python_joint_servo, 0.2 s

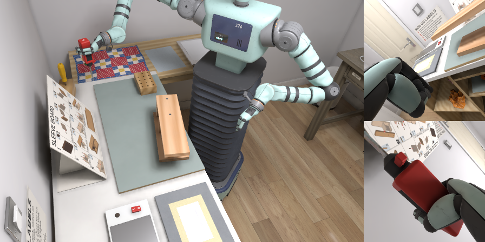R joints 31 107 -66 114 -28 -56 76, 459 -566 1173, 64 -77 -5, 77 63 5, 6, tips 17 33 100, 18 54 102, 3 49 101. L joints -5 55 -37 141 7 -68 86, 332 202 977, 34 -13 -93, -93 7 -35, 0, tips 18 -37 68, 14 -41 105, 5 -37 62. Torso joints 374. Base. Camera 1216 393 1867, -63 -33 -70, -51 86 5
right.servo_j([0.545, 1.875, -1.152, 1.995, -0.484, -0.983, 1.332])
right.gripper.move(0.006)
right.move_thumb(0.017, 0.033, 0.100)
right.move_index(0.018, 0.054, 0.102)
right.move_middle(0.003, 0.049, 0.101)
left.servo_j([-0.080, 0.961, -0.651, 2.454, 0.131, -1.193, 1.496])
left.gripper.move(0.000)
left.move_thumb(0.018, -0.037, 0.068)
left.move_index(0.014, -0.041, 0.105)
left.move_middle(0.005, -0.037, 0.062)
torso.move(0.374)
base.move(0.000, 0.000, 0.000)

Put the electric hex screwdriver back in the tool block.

right.servo_j([0.559, 1.837, -1.140, 1.922, -0.485, -0.934, 1.317])
right.gripper.move(0.000)
right.move_thumb(0.021, 0.061, 0.082)
right.move_index(0.017, 0.036, 0.096)
right.move_middle(0.003, 0.048, 0.101)
left.servo_j([-0.081, 0.962, -0.651, 2.454, 0.130, -1.192, 1.497])
